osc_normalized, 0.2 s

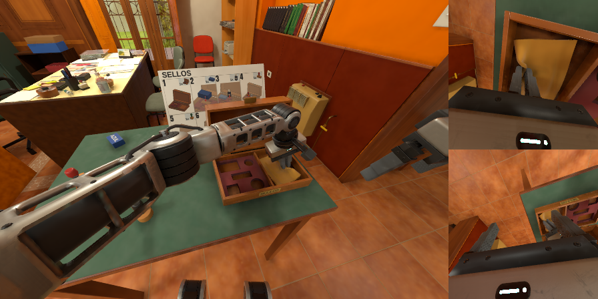R 314 -330 202, 20 4 -98, -18 98 0, 110. L 479 -208 28, 8 -30 -95, -25 92 -31, 8. Base. Camera 122 2 428, 73 1 -68, 2 -100 0

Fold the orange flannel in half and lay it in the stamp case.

[0.000, 0.000, 0.000, 0.000, 0.000, 0.000, -1.00, 0.001, -0.002, 0.007, 0.004, -0.002, 0.001, 0.77, 0.000, 0.000, 0.000]
